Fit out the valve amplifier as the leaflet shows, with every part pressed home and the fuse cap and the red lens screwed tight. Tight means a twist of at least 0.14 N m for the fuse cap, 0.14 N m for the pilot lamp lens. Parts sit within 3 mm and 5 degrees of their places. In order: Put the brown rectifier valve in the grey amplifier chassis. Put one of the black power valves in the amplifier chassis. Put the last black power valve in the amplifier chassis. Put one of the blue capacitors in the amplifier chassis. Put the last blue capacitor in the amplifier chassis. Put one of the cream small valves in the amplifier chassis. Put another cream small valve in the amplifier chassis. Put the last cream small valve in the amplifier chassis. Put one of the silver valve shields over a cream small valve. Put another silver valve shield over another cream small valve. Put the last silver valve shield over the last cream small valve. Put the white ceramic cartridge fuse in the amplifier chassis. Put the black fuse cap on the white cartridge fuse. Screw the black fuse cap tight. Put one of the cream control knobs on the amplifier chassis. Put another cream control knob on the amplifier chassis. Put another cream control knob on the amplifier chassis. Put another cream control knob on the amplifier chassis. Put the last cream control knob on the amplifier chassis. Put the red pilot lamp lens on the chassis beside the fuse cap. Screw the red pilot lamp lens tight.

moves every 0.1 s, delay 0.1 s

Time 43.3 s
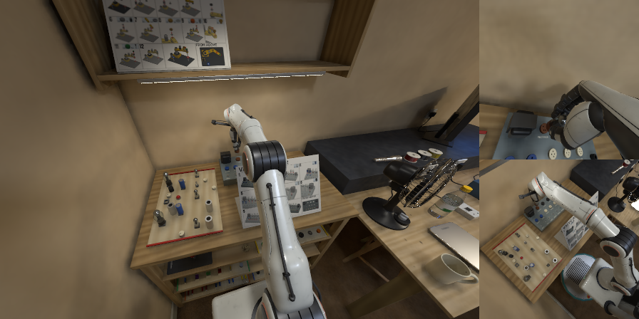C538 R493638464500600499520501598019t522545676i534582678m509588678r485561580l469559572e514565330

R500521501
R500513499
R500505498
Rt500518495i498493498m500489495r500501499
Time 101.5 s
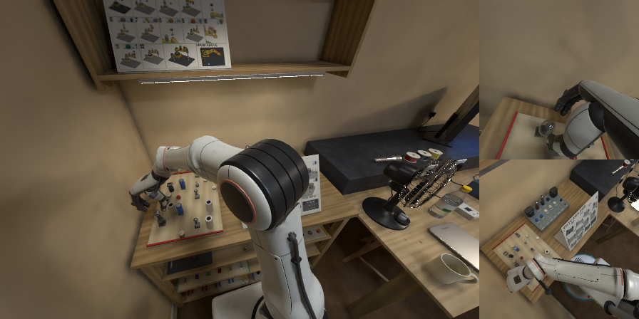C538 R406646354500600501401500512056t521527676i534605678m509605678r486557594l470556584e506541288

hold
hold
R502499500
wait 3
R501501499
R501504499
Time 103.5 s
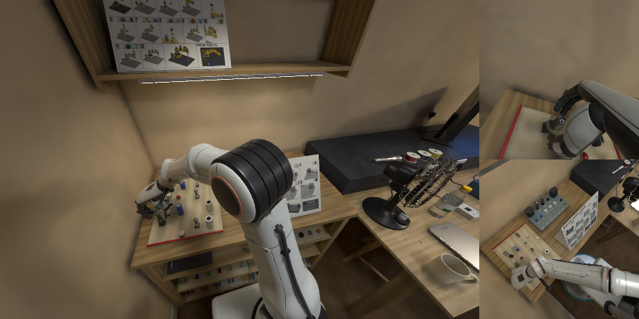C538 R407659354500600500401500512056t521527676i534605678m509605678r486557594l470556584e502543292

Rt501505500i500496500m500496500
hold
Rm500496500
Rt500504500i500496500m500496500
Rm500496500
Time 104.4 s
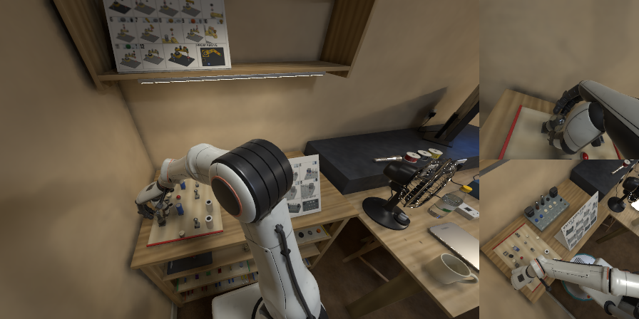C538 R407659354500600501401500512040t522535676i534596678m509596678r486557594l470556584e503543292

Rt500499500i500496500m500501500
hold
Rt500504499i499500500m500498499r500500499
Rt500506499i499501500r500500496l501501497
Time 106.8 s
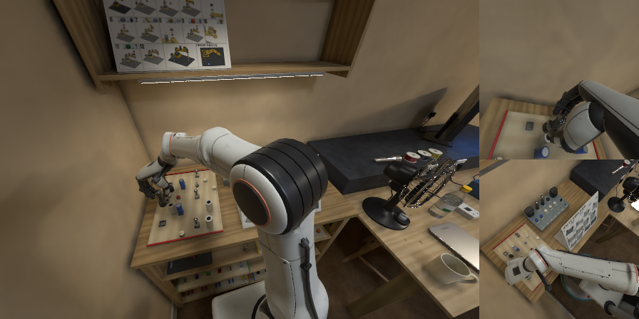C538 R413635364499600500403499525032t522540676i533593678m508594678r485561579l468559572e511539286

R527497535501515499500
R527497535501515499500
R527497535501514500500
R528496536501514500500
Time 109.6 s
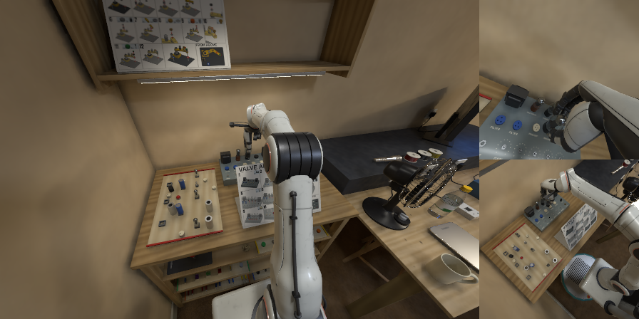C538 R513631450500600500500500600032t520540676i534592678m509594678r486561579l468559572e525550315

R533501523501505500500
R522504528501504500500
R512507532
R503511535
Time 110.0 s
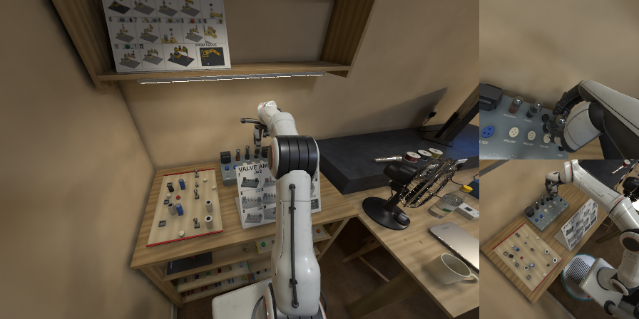C538 R526632462500600500507500600032t520540676i534592678m509594678r486561579l468559572e527558326

R500515530
R498520519
R499519508
R499513502t502530490
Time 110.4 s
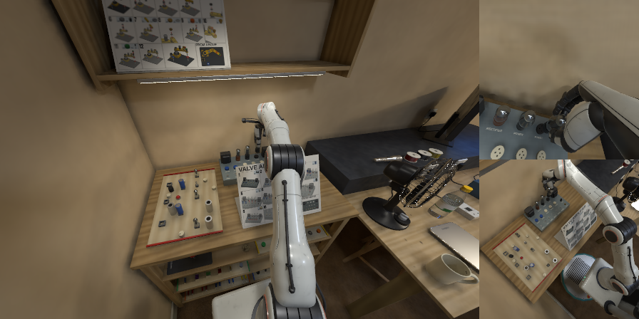C538 R528639473500600499507501600032t520540676i534592678m509594678r486561579l468559572e529571337

R499507500
R499503499
R499500499
hold
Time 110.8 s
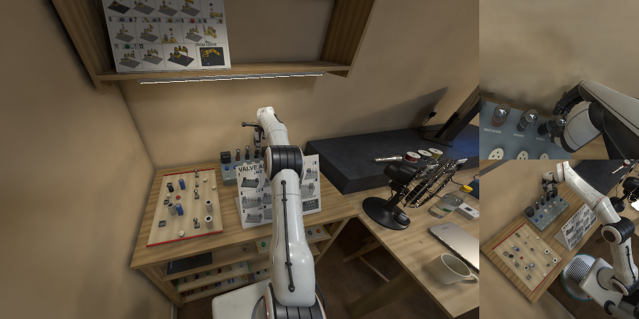C538 R527644475500600500507500600032t520540676i534592678m509594678r486561579l468559572e528572338

hold
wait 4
R499499498
hold
hold
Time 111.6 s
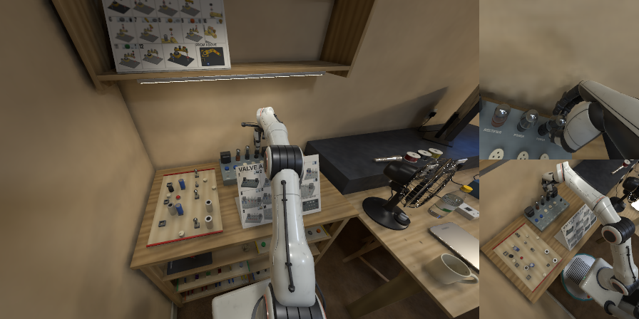C538 R526643475500600500507500600032t520540676i534592678m509594678r486561579l468559572e528572338

Rt503530490m500483493
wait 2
R500501498
R499502498501500499500
R499503498
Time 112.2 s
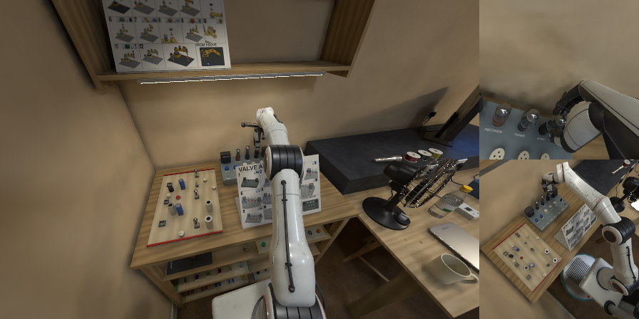C538 R526644475500600500507500600032t521539676i534592678m509594678r486561579l468559572e528572338

R499501499
R500501499
R500501499
hold
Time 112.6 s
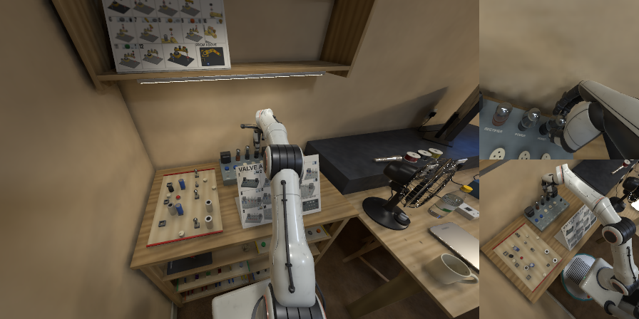C538 R526645475501600501507499600032t521539676i534592678m509594678r486561579l468559572e527571338

R500500499
R500500499
R500501499
R500501499
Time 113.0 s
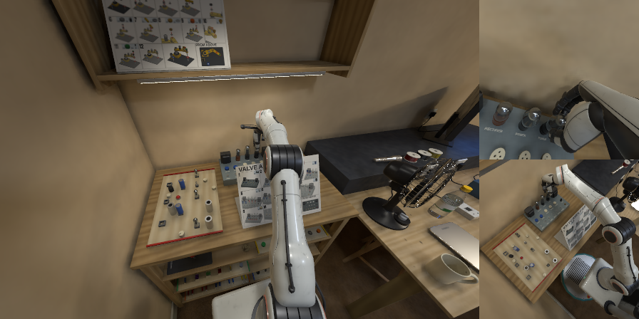C538 R526646475501600501507499600032t521539676i534592678m509594678r486561579l468559572e527571338

R500502499
hold
R500499499
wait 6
R501500499
R501501499
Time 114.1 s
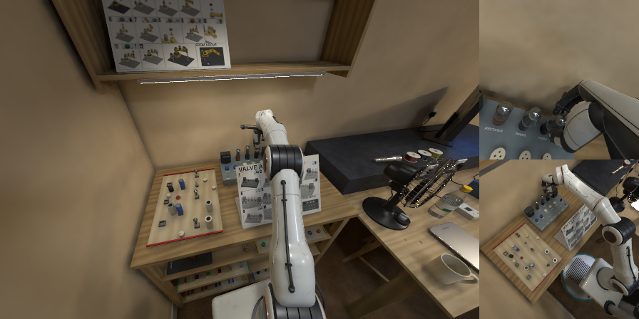C538 R526646475501600501507499600032t521539676i534592678m509594678r486561579l468559572e527571338

R500502499t504530490m499483493
R500503499
R500503499
R500503499
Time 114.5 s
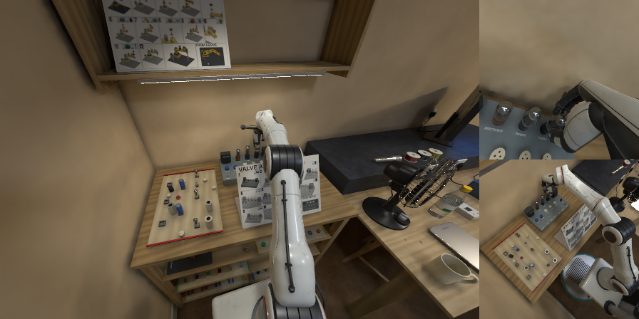C538 R526646475501600501507499600032t521539676i534592678m509593677r486561579l468559572e527571338

hold
R501501499
hold
R499501499
R499502499
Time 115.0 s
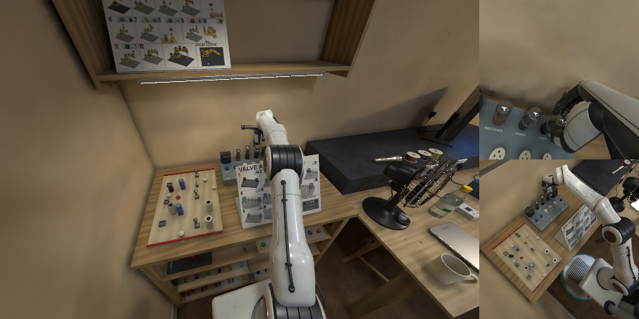C538 R527647474501600501507499600032t522539676i534592678m509593677r486561579l468559572e529572337

R499503499
R500503499
R500504499
R500505499
R500505499
R500506499
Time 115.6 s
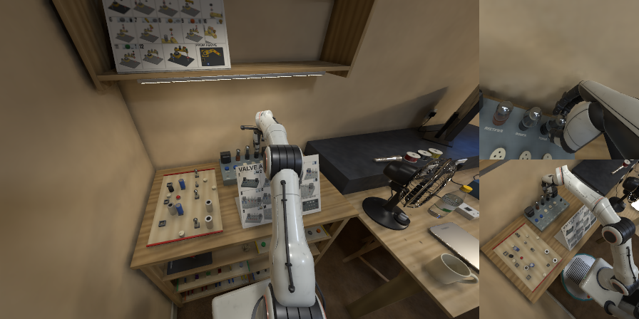C538 R526647475501600501507499600032t521539676i534592678m509593677r486561579l468559572e527572338

R500508498
R500509498499500500500
R500509499498499500500
R501511499498499500500
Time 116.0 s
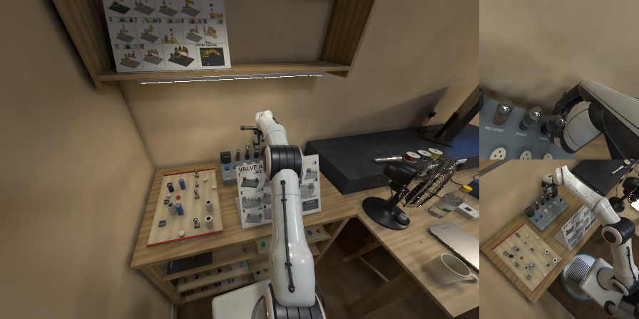C538 R526647475501600501506499600032t521539676i534592678m509593677r486561579l468559572e527572339

R501511498499499500500
R500511498499499500500
R500510498498499500500
hold
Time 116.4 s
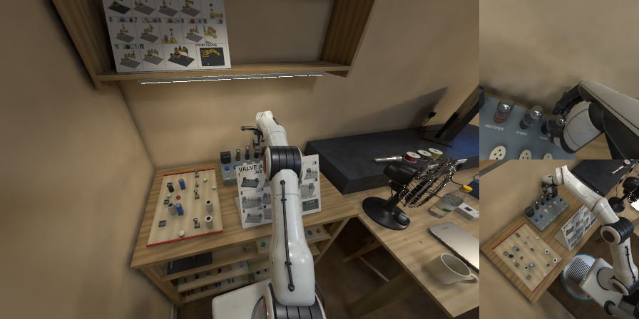C538 R526649475501600500504500600032t522539676i534592678m509593677r486561579l468559572e527573339

R500511497
R500512497
hold
R500499499500500500500t502532490m499485495
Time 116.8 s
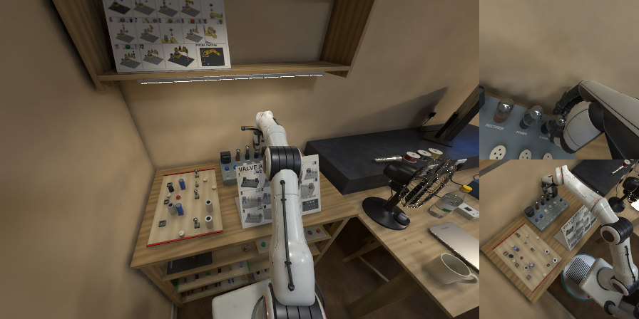C538 R528650475501600500503500600032t522539676i534592678m509593677r486561579l468559572e530575340

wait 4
R500499499
R500498499
R501497499
hold
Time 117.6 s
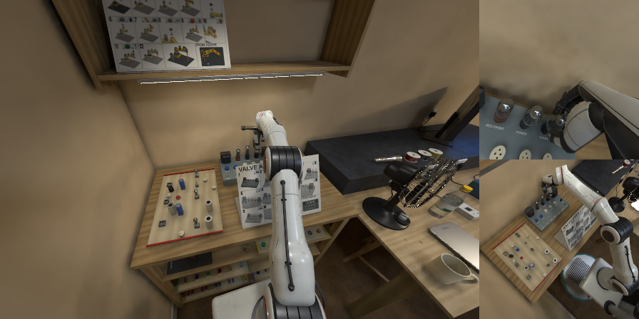C538 R527648474501600499504501600032t522539676i534592678m508593677r486561579l468559572e529573338

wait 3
R500497499
hold
hold
Rt501516496i499493498m500492497
Rt501500500i500499500m500499500
Rt500499500i500501500m500501500
Rt500499500i500502500m500502500
Rt500499500i500502500m500502500
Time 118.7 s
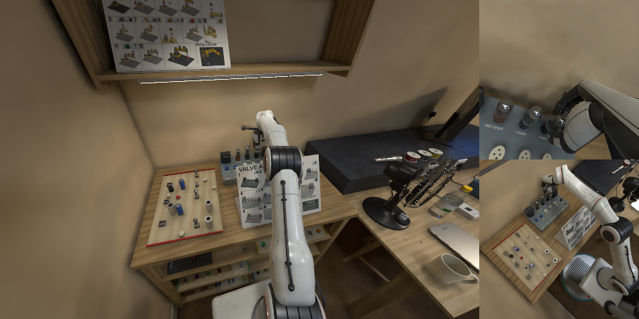C538 R526648475501600500504500600036t522537677i534594678m508595678r486561579l468559572e528573339

Rt500498500i500502500m500503500
Rt500492500i500508500m500508500r500498505l501498504
Ri500508500
Rt499495500i500507500r500496506l501497508
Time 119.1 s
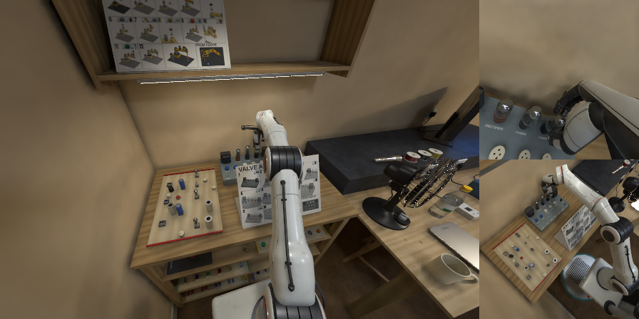C538 R526648475501600500504500600043t522534677i534597678m508599678r486560580l469559573e528573339

Rr500499507l500499505
Rl501499503
Rr500500506l501500502
Rr500500503l501500502
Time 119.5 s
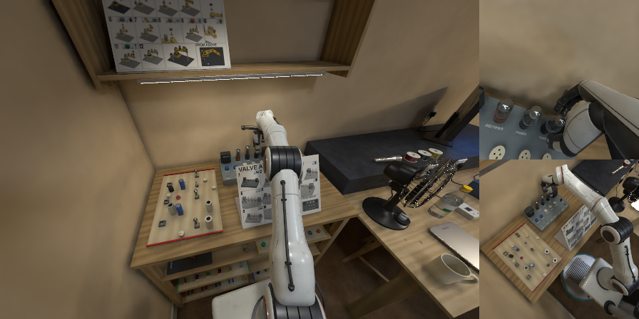C538 R526648475501600500504500600054t521529677i534604678m508604678r486558590l469556580e528573339

Rr500500503l500500502
R500496499r500500502l500500503
R500492499
R500484499m501501500
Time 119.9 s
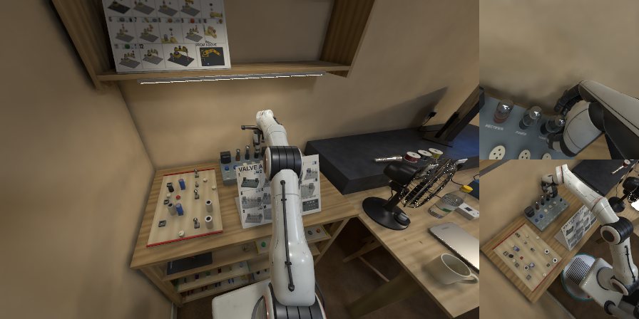C538 R526648475501600499504500600054t521529677i534604678m508604678r486557593l469556583e528573339

R500474499
R500467499
R500467498
R500473499
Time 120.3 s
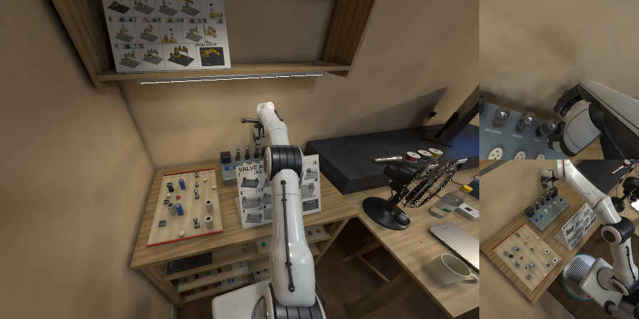C538 R526636475501600500504500600054t521529677i534604678m509604678r486557594l469556584e528572338

R500481499
R500490499
hold
hold
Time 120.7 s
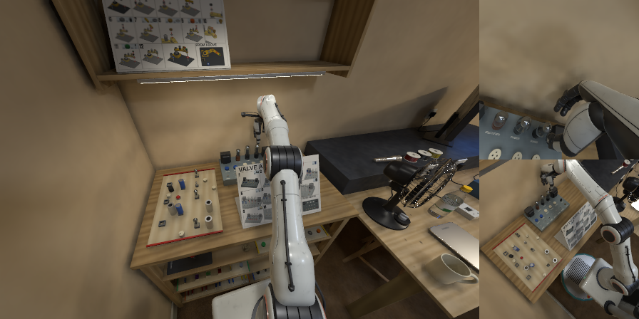C538 R526629475502600500504500600054t521529677i534604678m509605678r486557594l469556584e528573339

hold
hold
R497499496t500505500i500495500m500495500
R492499492
R484499485500499501500t500505500i500495500m500495500
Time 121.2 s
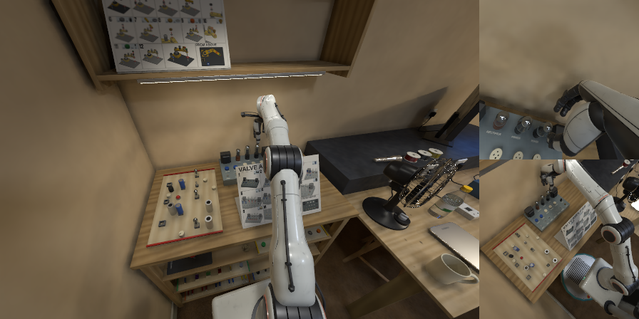C538 R525629474501600499504500600049t521531677i534602678m509602678r486557594l469556584e527572338

R477499480
R471499474500500501500t501508498i499496499m499496498r500500497l501500498
R467499471500499501500t500501500i500499500m500499500r500500499l501500500
R466499470500499502500t500499500r500500501
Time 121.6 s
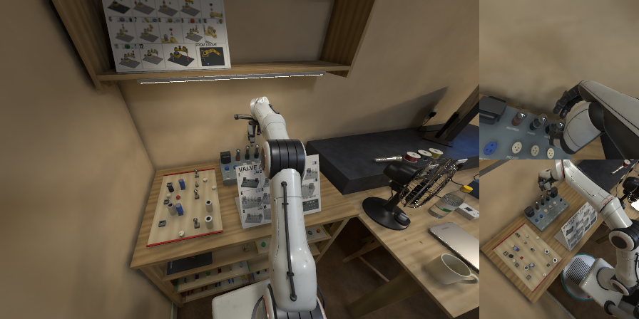C538 R516629467500600500503500600041t521536676i534598678m509598678r486557593l470556584e524563330

R467499471500499502500
R467499471r500500501
R467499470499499501500
R466499470499499502500
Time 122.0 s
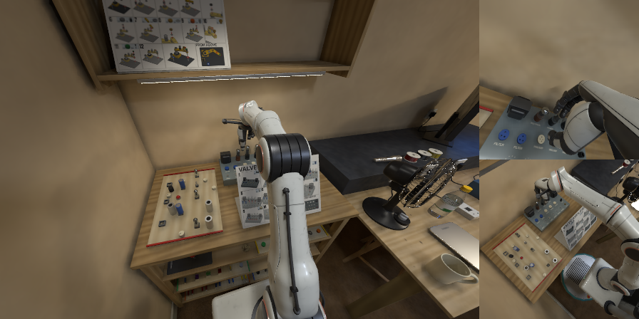C538 R503629454498600501502499600041t521535676i534598678m509598678r486557594l470556584e521553318

R466499470499499502500
R467499471499499502500
R467499470499499502500
R467500470499499502500
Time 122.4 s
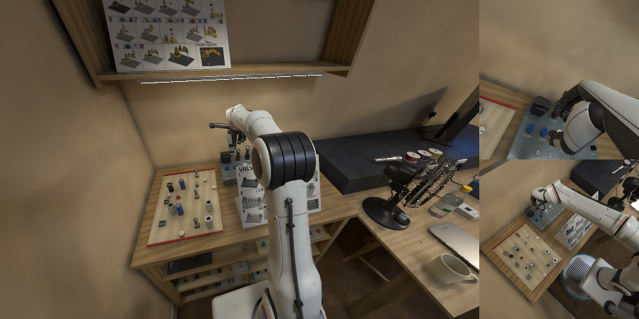C538 R486629440495600501501499600042t521535676i534598678m509598678r486557594l470556584e518547309

R467501469499499502500
R469503467
R471504466500499501500
R473506465500498502500
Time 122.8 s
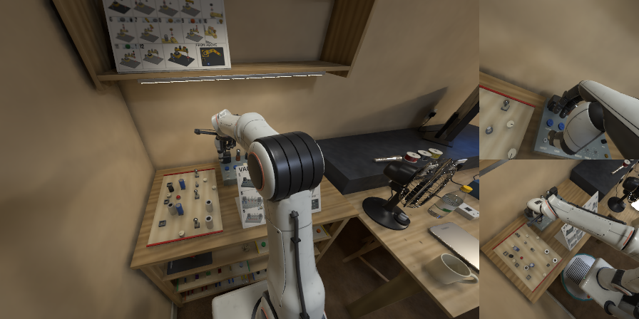C538 R472630426493600501500499600042t521535676i534598678m509598678r486557594l470556584e516543300

R474506465
R473506465498499502500
R472505465
R473506464499499501500
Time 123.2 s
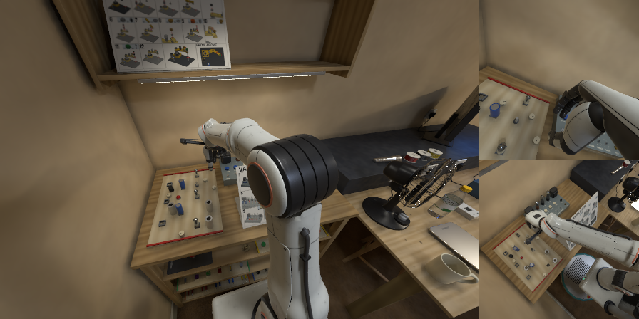C538 R459633412491600501498499600042t521535676i534598678m509598678r486557594l470556584e516540291

R475506465
R474505465499499502500
R473505465
R473505465499499502500
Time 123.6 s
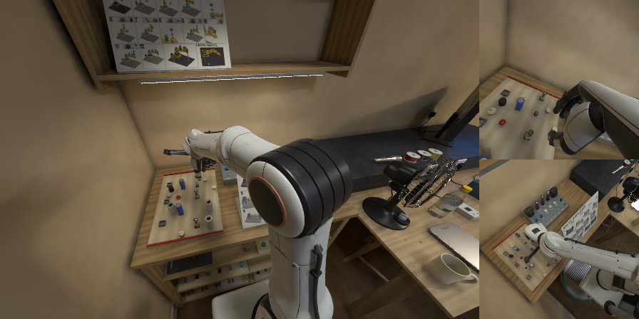C538 R449636398490599501497499600042t521535676i534598678m509598678r486557594l470556584e516538284

R474505466
R474506466
R474508467499499501500
R476513469499499502500
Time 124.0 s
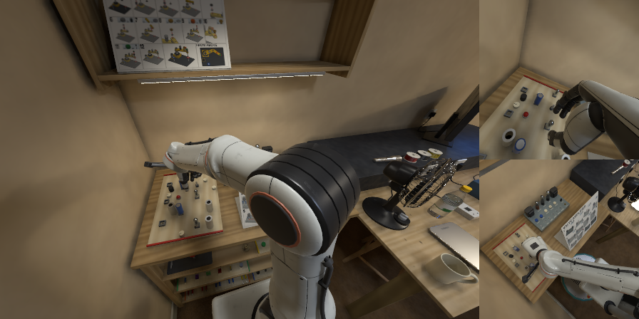C538 R438639385488599501497499600042t521535676i534598678m509598678r486557594l470556584e517538281

R479519473
R483524478
R487525484
R492520489
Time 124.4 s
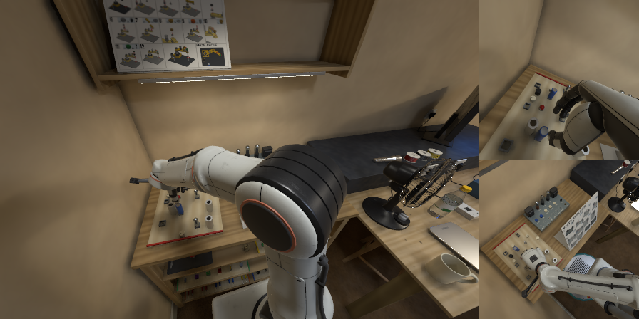C538 R428648373487599500497499600042t521535676i534598678m509598678r486557594l470556584e514538281

R496512493
R499504497
hold
hold
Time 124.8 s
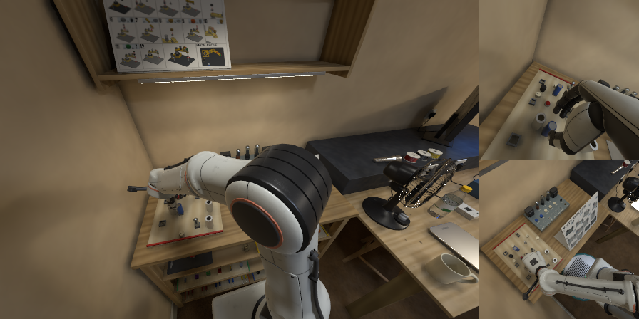C538 R426653371487599500496500600042t521535676i534598678m509598678r486557594l470556584e511539282

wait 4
R502499500
hold
hold
hold
